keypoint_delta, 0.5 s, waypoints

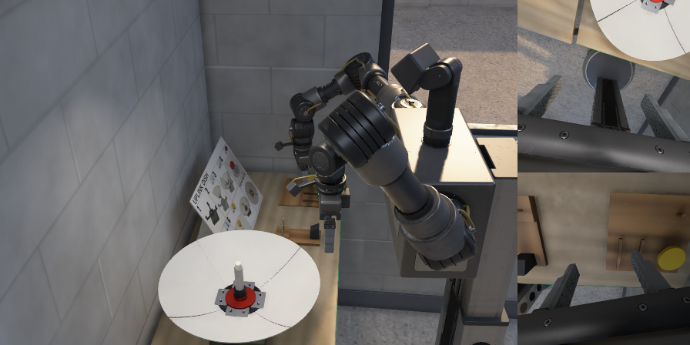R 118 1213 1850, 0 100 -1, -13 1 99, 72. L 132 880 1113, 0 100 0, 6 0 100, 110. Base. Camera 1351, -2 54 84, 100 3 0

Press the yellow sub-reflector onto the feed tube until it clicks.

R551573639501500502497500502 L500500500 B500500500
